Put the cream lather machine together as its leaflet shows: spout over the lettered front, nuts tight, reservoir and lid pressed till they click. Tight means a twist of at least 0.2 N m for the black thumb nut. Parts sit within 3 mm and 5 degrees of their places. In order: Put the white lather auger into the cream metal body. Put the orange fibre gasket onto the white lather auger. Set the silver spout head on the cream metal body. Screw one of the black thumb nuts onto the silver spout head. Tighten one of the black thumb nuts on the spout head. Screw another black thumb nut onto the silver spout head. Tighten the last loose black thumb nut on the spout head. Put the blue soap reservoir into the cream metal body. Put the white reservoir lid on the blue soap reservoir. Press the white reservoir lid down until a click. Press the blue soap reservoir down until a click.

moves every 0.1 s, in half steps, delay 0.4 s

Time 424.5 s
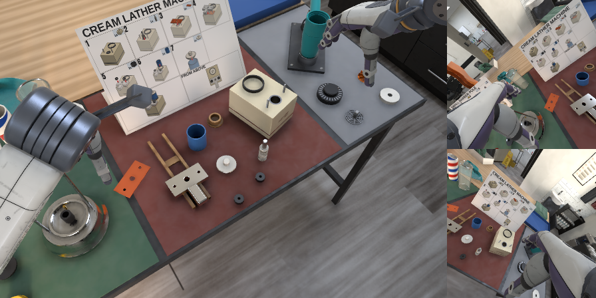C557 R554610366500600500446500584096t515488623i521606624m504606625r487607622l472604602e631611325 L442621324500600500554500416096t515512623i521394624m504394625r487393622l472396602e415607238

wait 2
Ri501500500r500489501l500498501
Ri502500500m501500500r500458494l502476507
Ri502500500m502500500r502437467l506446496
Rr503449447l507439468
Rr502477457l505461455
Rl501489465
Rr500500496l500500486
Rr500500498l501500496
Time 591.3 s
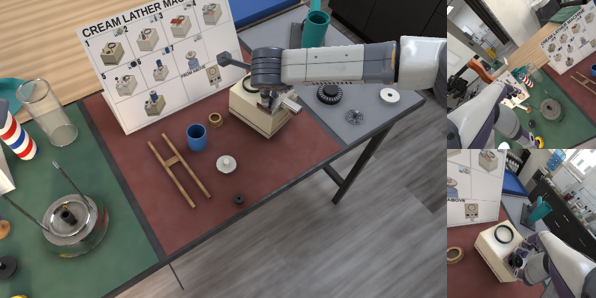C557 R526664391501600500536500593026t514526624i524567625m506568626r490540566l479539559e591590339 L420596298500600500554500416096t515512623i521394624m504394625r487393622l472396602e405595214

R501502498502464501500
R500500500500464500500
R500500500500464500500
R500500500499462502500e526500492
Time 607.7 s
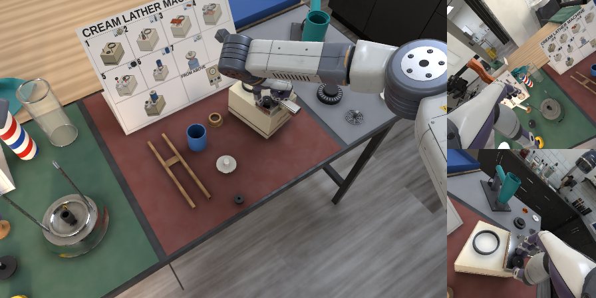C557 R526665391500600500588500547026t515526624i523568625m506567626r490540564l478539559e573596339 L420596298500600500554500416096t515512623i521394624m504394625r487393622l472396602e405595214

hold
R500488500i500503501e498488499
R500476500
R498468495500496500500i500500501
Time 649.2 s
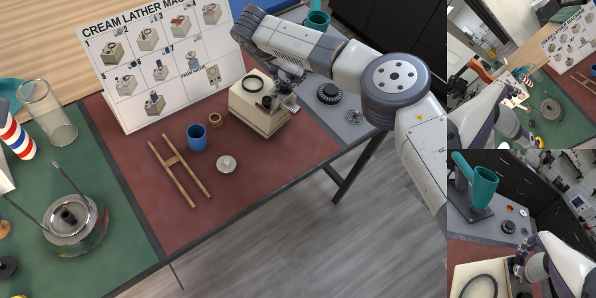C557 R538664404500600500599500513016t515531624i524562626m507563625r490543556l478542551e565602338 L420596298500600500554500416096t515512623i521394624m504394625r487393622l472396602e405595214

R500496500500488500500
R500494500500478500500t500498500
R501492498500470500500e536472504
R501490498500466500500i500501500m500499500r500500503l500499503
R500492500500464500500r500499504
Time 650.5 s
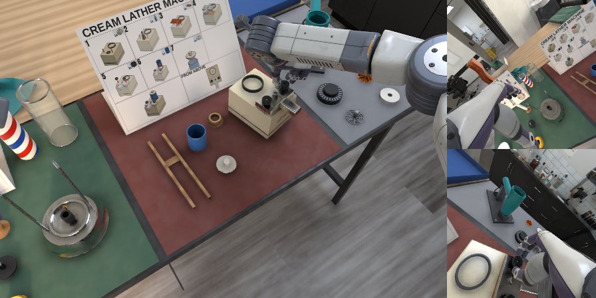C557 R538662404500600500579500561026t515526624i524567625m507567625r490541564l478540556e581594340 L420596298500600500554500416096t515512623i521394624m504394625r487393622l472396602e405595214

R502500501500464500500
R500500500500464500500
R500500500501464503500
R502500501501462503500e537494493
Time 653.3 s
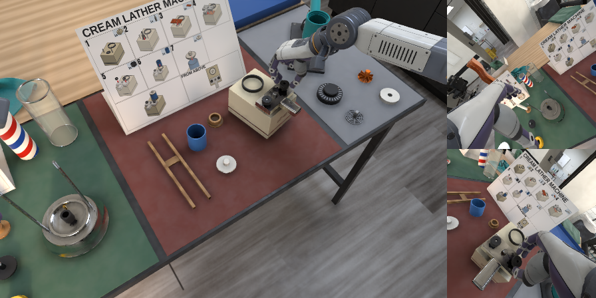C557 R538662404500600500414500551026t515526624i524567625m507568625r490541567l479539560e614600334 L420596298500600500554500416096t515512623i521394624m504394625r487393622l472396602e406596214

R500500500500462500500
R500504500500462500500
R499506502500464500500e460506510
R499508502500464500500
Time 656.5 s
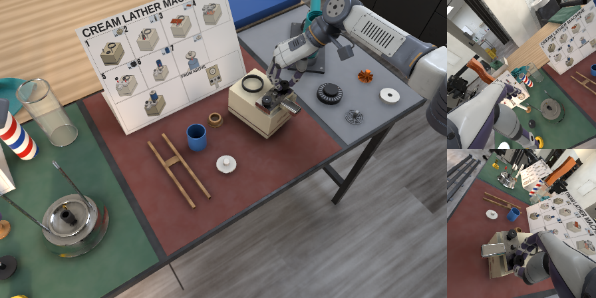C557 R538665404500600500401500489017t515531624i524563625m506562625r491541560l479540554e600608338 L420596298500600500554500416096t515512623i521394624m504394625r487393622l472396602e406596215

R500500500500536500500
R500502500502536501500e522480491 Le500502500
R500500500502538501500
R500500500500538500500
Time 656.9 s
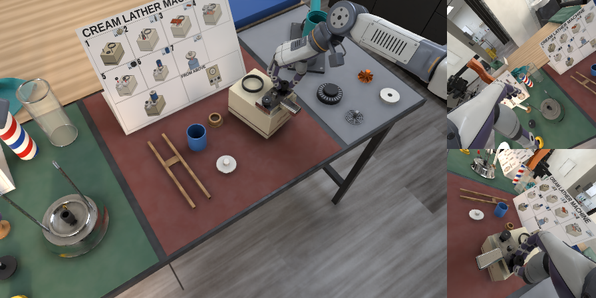C557 R538664404500600500401500516017t515531624i524562625m506563625r490541557l479540552e608605336 L420597298500600500554500416096t515512623i521394624m504394625r487393622l472396602e405595214

R500500500498536499500
R500500500500536500500
R500500500500538500500
R500500500500538500500
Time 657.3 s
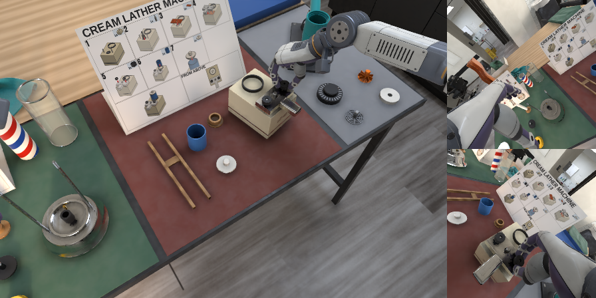C557 R538664404500600500411500546017t514531624i524562625m506562625r490542556l479541551e613601334 L420597298500600500554500416096t515512623i521394624m504394625r487393622l472396602e405595214

R500500500500538500500e493476501
R500500500500536500500
R500500500500536500500
R500500500500538500500
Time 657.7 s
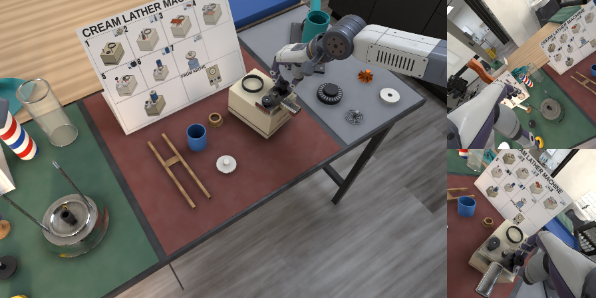C557 R538664404500600500427500569017t515531624i524562625m506562625r490542556l479541551e615598334 L420596298500600500554500416096t515512623i521394624m504394625r487393622l472396602e405595214

R498500499500538500500
R498500499500538500500e482488505
R500502500500536500500
R500502500500536500500
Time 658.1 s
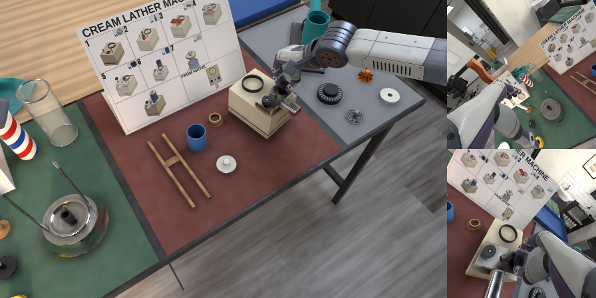C557 R538664404500600500446500584017t515531624i524562625m506562625r490542556l479541551e614594334 L420596298500600500554500416096t515512623i521394624m504394625r487393622l472396602e405595214

R500500500500538500500
R500502500498538499500
R497502501498536499500e476510509
R498500499500536500500
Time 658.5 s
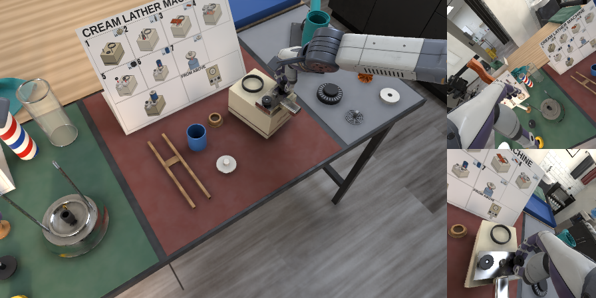C557 R538665404500600500475500597017t514531624i524562625m506562625r490542556l479541551e610592335 L420596298500600500554500416096t515512623i521394624m504394625r487393622l472396602e405595214

R498500499500538500500t502511497i499495498r500501500
R500500500500538500500t503512497i499494498m500493498
R500500500500536500500t503514496i498493498m500492497
R500500500500536500500t503512496i498494498m500493497
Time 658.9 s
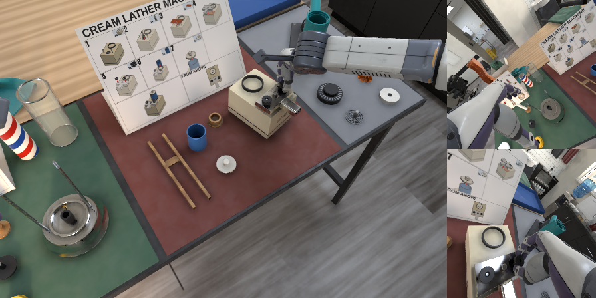C557 R538665404500600500499500600017t514531624i524562625m506562625r490542556l479541551e605592336 L420596298500600500554500416096t515512623i521394624m504394625r487393622l472396602e405595214

R498500499498536499500t502510498i499495499m500495498
R498500499498536499500t502511497i499494498m500494498e460496505
R498500499500538500500
R500500500501538498500t501512497
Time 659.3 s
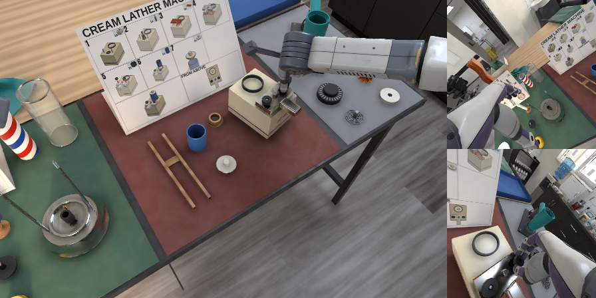C557 R538664404500600500530500595016t515531624i524562625m506562625r490543556l479541551e599593338 L420596298500600500554500416096t515512623i521394624m504394625r487393622l472396602e405595214

R499502502500536500500t501510497
R500502500500536500500t501512496
R498500499500536500500t502511497i499495498
R497500501498536499500t502510498i499495499m500495498
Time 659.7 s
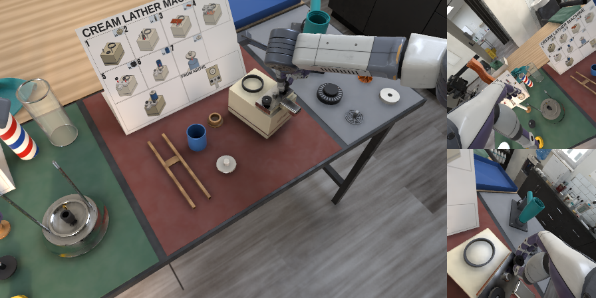C557 R538664404500600500555500583017t515531624i524562625m506562625r490543556l479541551e592593339 L420597298500600500554500416096t515512623i521394624m504394625r487393622l472396602e406595214

R497500501498536499500t502510497m500494497
R498500499500536500500t502512496i499494498m500493497e458506500
R498500499500536500500t502514496i498493498
R499500502500538500500t502514496m499492497
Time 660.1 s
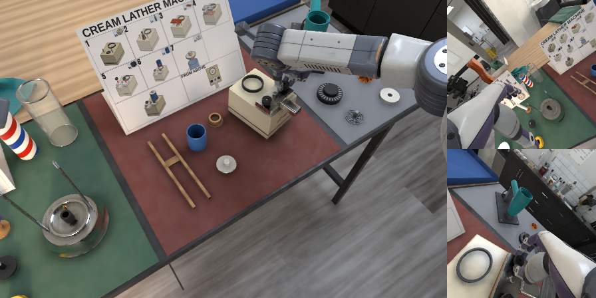C557 R538665404500600500576500565016t515531624i524562625m506562625r490543556l479541551e584595340 L420596298500600500554500416096t515512623i521394624m504394625r487393622l472396602e406595214

R499502502500538500500
R500502500500534500500e456508495
R500502500500528500500
R500502500500520500500
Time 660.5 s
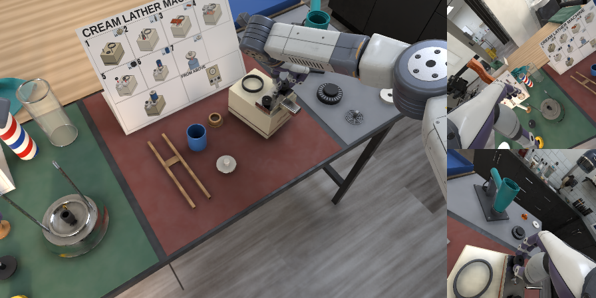C557 R538665404500600500591500542016t515531624i524562625m507562625r490543556l479541551e575597340 L420596298500600500554500416096t515512623i521394624m504394625r487393622l472396602e406595214

R500502500500510500500t501509498i499494498m500495498l500501500
Rt502511497m500494498
Rt502512497i499493498
Rt502514496m500493497
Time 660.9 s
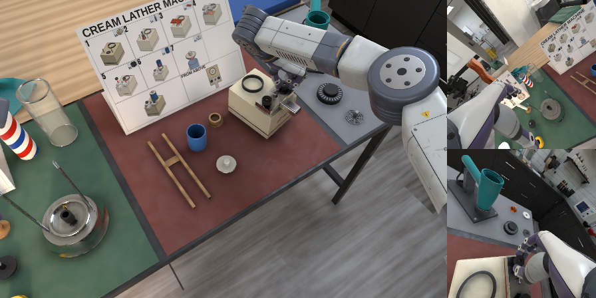C557 R538665404500600500598500520016t515531624i523563625m506562625r490543556l479541551e566599338 L420596298500600500554500416096t515512623i521394624m504394625r487393622l472396602e405595214

Ri499493498
hold
R500500500t501507498i499496499m500496499
R499498502t500499500i499500500m500500501
Rt500498500i500502500m500502500
Rt500497500i500504500m500504500
R500498500500494500500m500503499
R500494500500484500500
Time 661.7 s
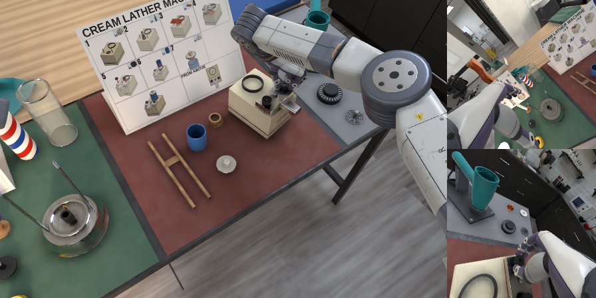C557 R538665404500600500599500513017t515531624i524563625m506562625r490543556l478542551e565600338 L420596298500600500554500416096t515512623i521394624m504394625r487393622l472396602e405595214

R502492501500474500500
R502490501500468500500
R501490498500464500500m500501500r500499502l500499501
R501496498500464500500t500499500l500498503
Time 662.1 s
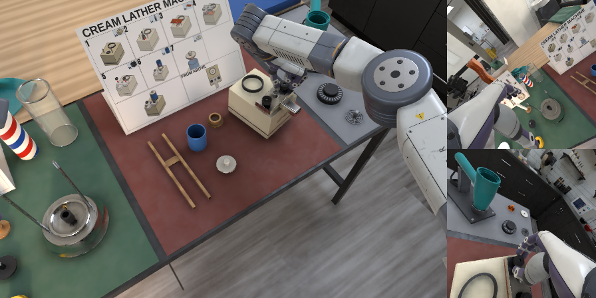C557 R538664404500600500599500517024t515528624i524566625m506566625r490543556l478542551e565600338 L420597298500600500554500416096t515512623i521394624m504394625r487393622l472396602e405595214

R500500500500464500500m501501500r500498506l501498506
R500502500500464500500r500499504l500499503
R500500500500464500500l500500502
R500500500500464500500r500500502l500500502e537484498
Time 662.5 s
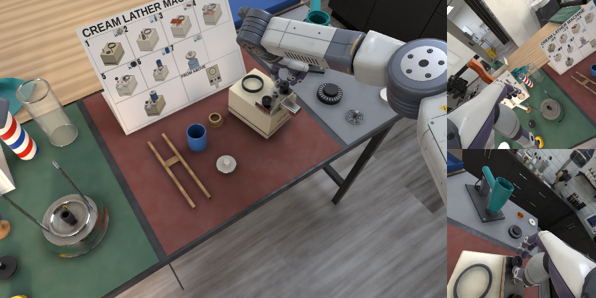C557 R538662404500600500591500540024t515527624i524567625m506567625r490542557l478542551e573596339 L420596298500600500554500416096t515512623i521394624m504394625r487393622l472396602e405595214

R500500500500462500500
R500500500500464500500r500500502
R498500499499464502500r500500502l500500502
R498500499499462502500r500500502
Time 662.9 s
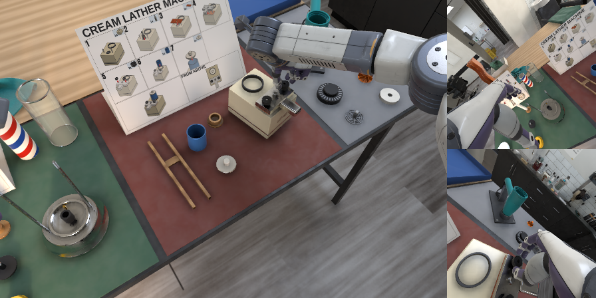C557 R538662404500600500577500564025t515527624i524567625m506567625r490541562l478540556e582593339 L420596298500600500554500416096t515512623i521394624m504394625r487393622l472396602e405595214

R501500498502464501500r500499502l501499502
R503500499502464501500e534492494
R502500501500462500500
R502500501500464500500
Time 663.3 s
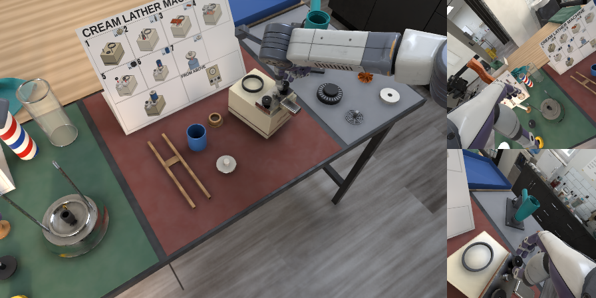C557 R538662404500600499559500581025t515527624i524567625m506567625r490541564l478540558e589591339 L420596298500600500554500416096t515512623i521394624m504394625r487393622l472396602e405595214

R502498501500464500500
R502498501499464502500
R500500500499464502500
R500500500500464500500
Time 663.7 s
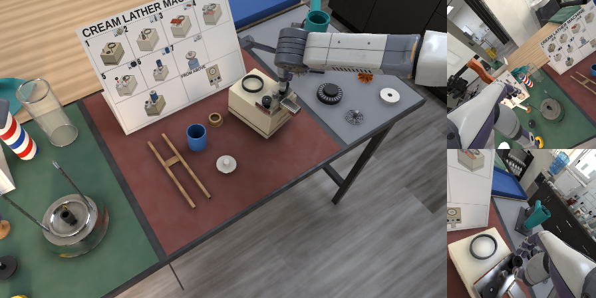C557 R538662404500600500531500595025t515527624i524567625m506567625r490540566l479539560e597590338 L420596298500600500554500416096t515512623i521394624m504394625r487393622l472396602e405595214

R500500500500464500500
R501500498500464500500e526500492
R501500498500462500500
R500500500502462501500
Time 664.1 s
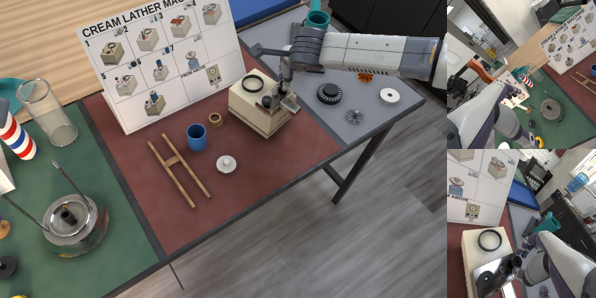C557 R538662404500600500504500600025t515527624i524567625m506567625r490540566l479539560e604591336 L420596298500600500554500416096t515512623i521394624m504394625r487393622l472396602e405595214

R502502501499464502500
R502500501499464502500
R502500501500464500500
R500502500500464500500
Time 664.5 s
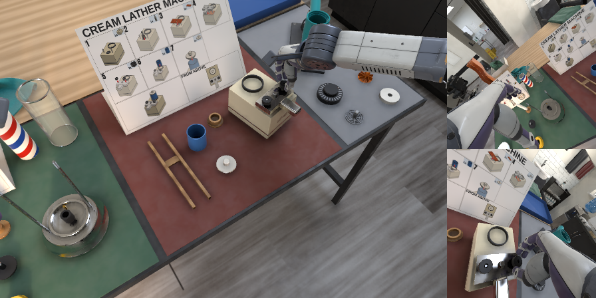C557 R538662404501600500476500597025t515527624i524567625m506567625r490540566l479539560e610592335 L420596298500600500554500416096t515512623i521394624m504394625r487393622l472396602e405595214

R500502500500464500500
R500500500500464500500e505506498
R502500501500462500500
R500500500500462500500
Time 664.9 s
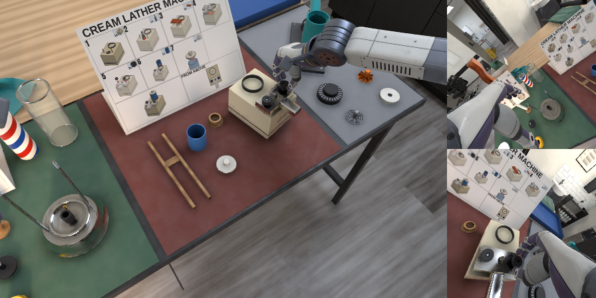C557 R538662404500600500454500589025t515527624i524567625m506567625r490540566l479539560e614594334 L420596298500600500554500416096t515512623i521394624m504394625r487393622l472396602e405595214

R500500500500464500500
R499500502500464500500
R500500500500462500500
R500500500500462500500
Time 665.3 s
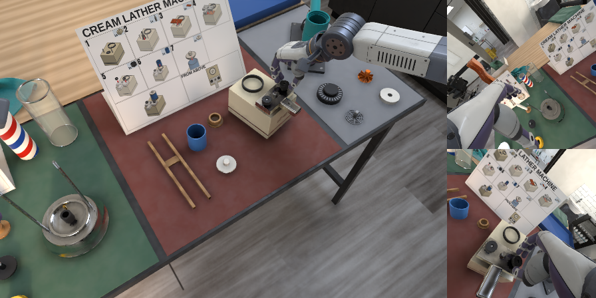C557 R538662404501600500429500570025t515527624i524567625m506567625r490540566l479539560e615596333 L420596298500600500554500416096t515512623i521394624m504394625r487393622l472396602e405595214

R502500501500462500500
R502500501500462500500
R500500500500462500500
R500500500500464500500e469508510 Le500502500
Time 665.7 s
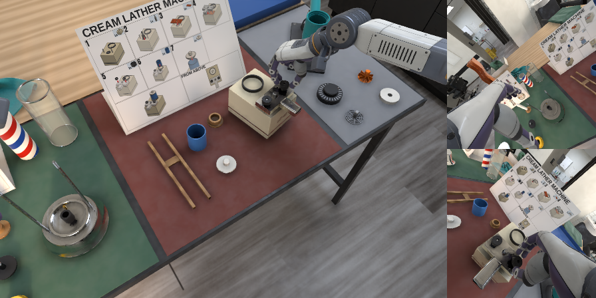C557 R538662404500600500414500551025t515527624i524567625m506567625r490540566l479539560e614600334 L420596298500600500554500416096t515512623i521394624m504394625r487393622l472396602e405595214

R500502500500464500500
R499504502500462500500
R499506502500462500500
R499508502500464500500
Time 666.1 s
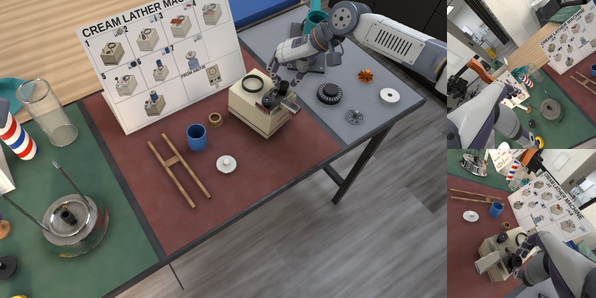C557 R538662404500600500402500521025t515527624i524567625m506567625r490540566l479539560e610604336 L420596298500600500554500416096t515512623i521394624m504394625r487393622l472396602e405595214

R500506500500466500500
R500506500500470500500
R500504500500480500500
hold
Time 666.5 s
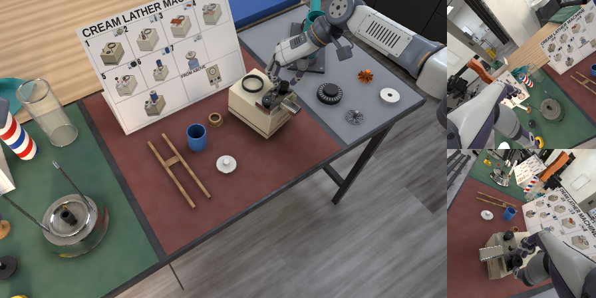C557 R538663404500600500400500497025t515527624i524567625m506567625r490540566l479539560e602607338 L420596298500600500554500416096t515512623i521394624m504394625r487393622l472396602e405595214

R500502500499498497500
hold
R500500500500500500500
Rt500504500i500495500m500496500
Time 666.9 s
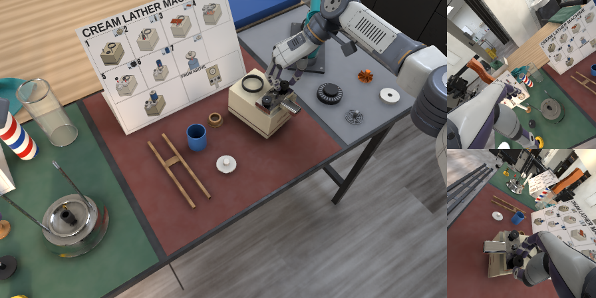C557 R538664404499600500403499475025t515527624i524567625m506567625r490540566l479539560e592609340 L420597298500600500554500416096t515512623i521394624m504394625r487393622l472396602e405595214

hold
Rt500504500i500495500m500496500
Rt500499500i500499500
Rt501505499i499497499m500498499l500500499
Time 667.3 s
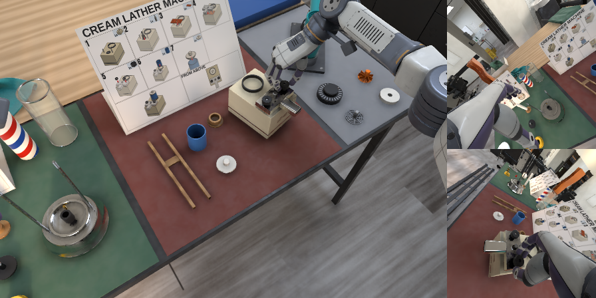C557 R538664404500600500403500475025t515527624i524567625m506567625r490540566l479539560e591609340 L420596298500600500554500416096t515512623i521394624m504394625r487393622l472396602e405595214

Rt501511497i499495498m500496498r500500497l500500497
Rt502516495i499493497m499494497
Ri499493498r500500497l501500497
Rt501514496i499492498m500493498r500500497l501501497
R500500500500506500500r500500497
R500500500500516500500r500500497l500500498
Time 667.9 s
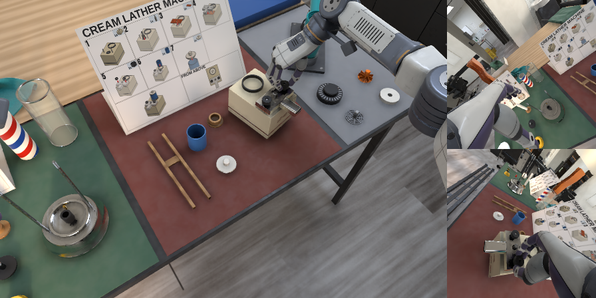C557 R538664404500600500403500475018t515530624i524562625m507563625r490540564l479539558e591609340 L420596298500600500554500416096t515512623i521394624m504394625r487393622l472396602e405595214

R500500500500526500500r500500497l500500498e542488496
R502500501500532500500
R500500500500536500500
R500500500500538500500r500501498l500501498
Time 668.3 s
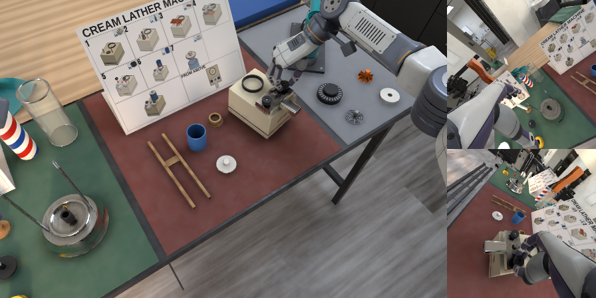C557 R538665404500600500403500477017t515531624i524562625m506563625r490540561l479540555e592609340 L420596298500600500554500416096t515512623i521394624m504394625r487393622l472396602e405595214

R500500500502538501500
R502500501502536501500
R502500501500536500500t503514496r499501499l500501499
R500502500500538500500e524480491 Le500500500
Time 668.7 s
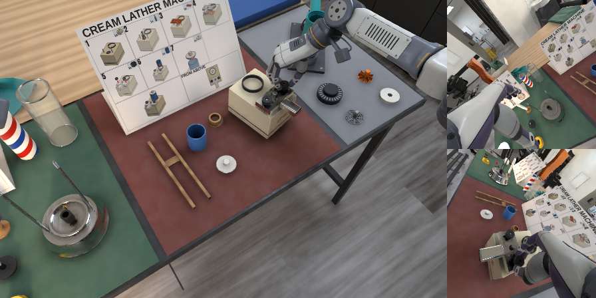C557 R538665404500600500400500499016t514531624i524561625m507563625r491540558l479540553e602607338 L420596298500600500554500416096t515512623i521394624m504394625r487393622l472396602e405595214

R500502500500536500500
R500502500500536500500r500502500
R500502500500536500500
R500500500500538500500
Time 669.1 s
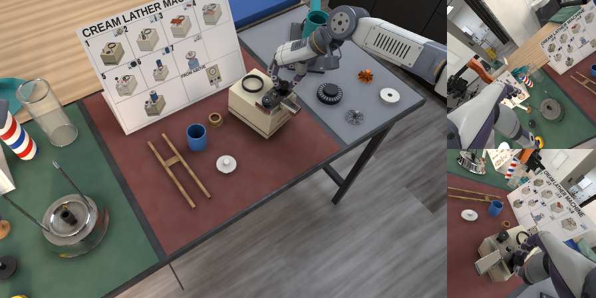C557 R538664404500600500404500527016t514531624i524562625m507563625r490541557l479541551e610605336 L420596298500600500554500416096t515512623i521394624m504394625r487393622l472396602e405595214

R500502500498538499500
R500502500498538499500
R500502500500536500500e496474498
R498500499500536500500
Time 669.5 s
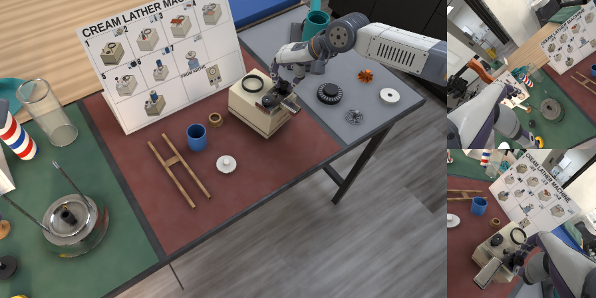C557 R538665404500600500415500552016t514531624i524561625m507563625r490542556l478542551e614600334 L420596298500600500554500416096t515512623i521394624m504394625r487393622l472396602e405595214

R498500499500538500500
R500502500500538500500
R500502500500538500500e491500505
R498502499498538499500
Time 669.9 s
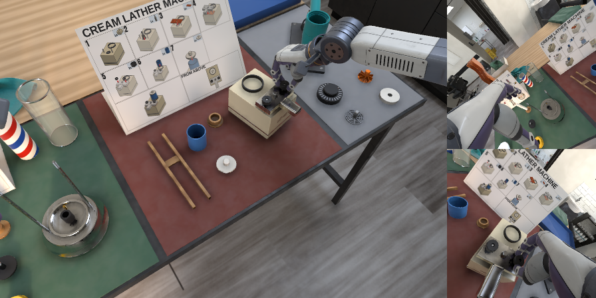C557 R538665404500600500434500576016t514531624i524562625m507563625r490543556l478542551e615596334 L420597298500600500554500416096t515512623i521394624m504394625r487393622l472396602e405595214

R500502500500536500500
R500500500500536500500
R500500500500538500500
R498500499500538500500t504514496
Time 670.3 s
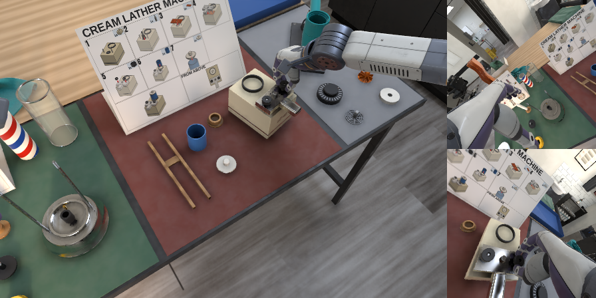C557 R538665404500600500459500591016t514531624i524562625m507563625r490543556l478542551e613593334 L420596298500600500554500416096t515512623i521394624m504394625r487393622l472396602e405595214

R498500499500538500500
R500502500500536500500
R500502500500536500500
R498500499498538499500
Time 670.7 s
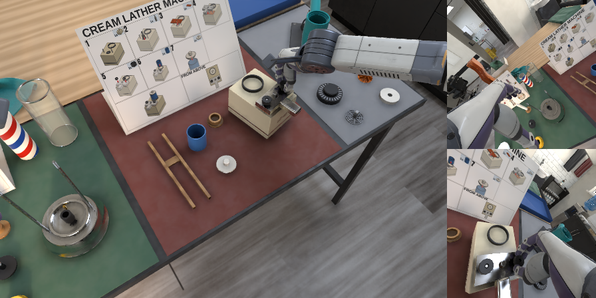C557 R538665404500600500481500598016t514531624i524562625m507563625r490543556l478542551e610593335 L420597298500600500554500416096t515512623i521394624m504394625r487393622l472396602e405595214

R498500499498538499500e463492509
R497502501500536500500
R498500499500536500500
R498500499500536500500
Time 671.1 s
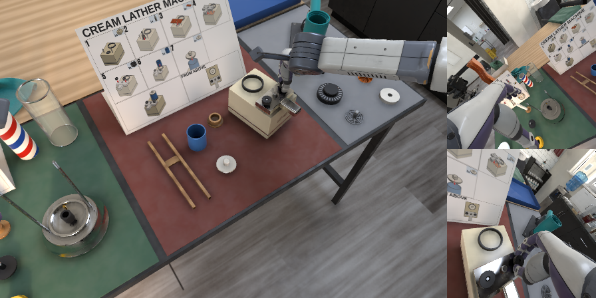C557 R538665404500600500509500600016t515531624i524562625m507563625r490543556l478542551e604592337 L420596298500600500554500416096t515512623i521394624m504394625r487393622l472396602e405595214

R496502500498536499500
R497500501498536499500
R497500501500536500500
R497502501500536500500e459502503
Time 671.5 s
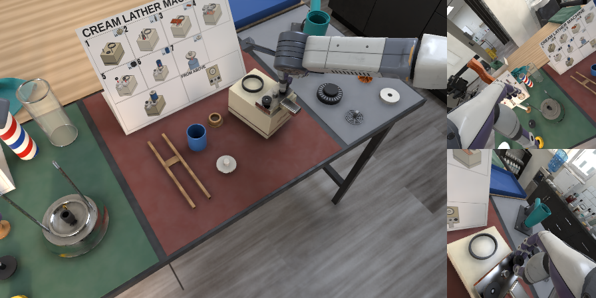C557 R538665404500600500540500592016t515531624i524562625m507563625r490543556l478542551e597592338 L420596298500600500554500416096t515512623i521394624m504394625r487393622l472396602e405595214

R497502501500536500500
R497500501500538500500
R497502501498538499500
R497502501498536499500
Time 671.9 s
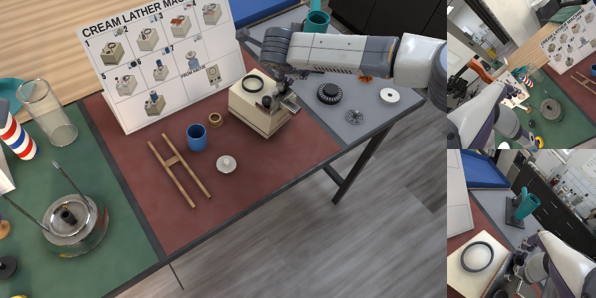C557 R538665404500600500563500577016t515531624i524562625m507563625r490543556l478542551e590593339 L420596298500600500554500416096t515512623i521394624m504394625r487393622l472396602e405595214

R499502502500536500500
R499502502500536500500
R499500502500536500500
R499502502500536500500
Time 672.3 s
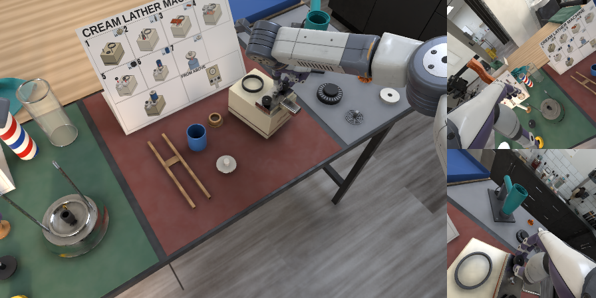C557 R538665404500600500583500556016t515531624i524562625m507563625r490543556l478542551e581595340 L420596298500600500554500416096t515512623i521394624m504394625r487393622l472396602e406595214

R499502502500534500500
R499502502500530500500
R499502502500520500500
R499502502500510500500
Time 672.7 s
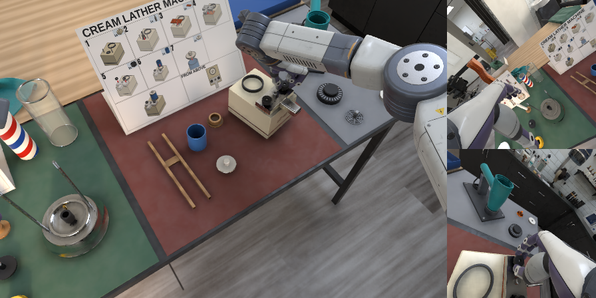C557 R538665404500600500595500532016t515531624i524562625m507563625r490543556l478542551e573598339 L420596298500600500554500416096t515512623i521394624m504394625r487393622l472396602e406595214

hold
hold
R499500502t502510497i498494498m500495498e498494499
R499498502t501503499i499498499m500498499
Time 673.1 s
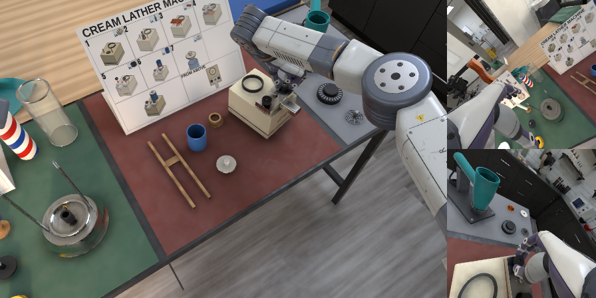C557 R538665404500600500599500514016t515531624i524562625m507563625r490543556l478542551e565601338 L420596298500600500554500416096t515512623i521394624m504394625r487393622l472396602e406595214

Rt500499500i500501500m500501500
R499498502500498500500t500497500i500503500m500503500
R499494502500490500500t500497500i500503500m500503500
R500492500500478500500
